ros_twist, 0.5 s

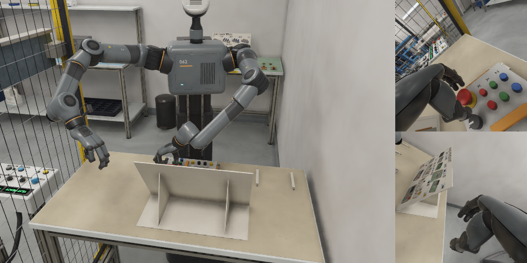R 622 -400 267, 0 0 -100, 66 75 0, 51, tips 16 13 124, 27 81 125, 6 81 125, -13 40 66. L 370 -158 72, 0 0 -100, 30 95 0, 50, tips 17 -14 123, 27 -80 125, 6 -80 124, -13 -41 66. Camera 1590 -121 863, -89 7 -45, 8 100 0

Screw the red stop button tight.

right_twist: {linear: {x: 0.000, y: 0.000, z: 0.000}, angular: {x: 0.00, y: 0.00, z: 0.00}}
right_gripper: {position: 0.051}
right_thumb: {thumb_x: 0.000, thumb_y: 0.000, thumb_z: 0.000}
right_index: {index_x: 0.000, index_y: 0.000, index_z: 0.000}
right_middle: {middle_x: 0.000, middle_y: 0.000, middle_z: 0.000}
right_ring: {ring_x: 0.000, ring_y: 0.000, ring_z: 0.000}
left_twist: {linear: {x: -0.001, y: -0.001, z: 0.001}, angular: {x: 0.01, y: 0.01, z: 0.71}}
left_gripper: {position: 0.050}
left_thumb: {thumb_x: 0.000, thumb_y: 0.000, thumb_z: 0.000}
left_index: {index_x: 0.000, index_y: 0.000, index_z: 0.000}
left_middle: {middle_x: 0.000, middle_y: 0.000, middle_z: 0.000}
left_ring: {ring_x: 0.000, ring_y: 0.000, ring_z: 0.000}
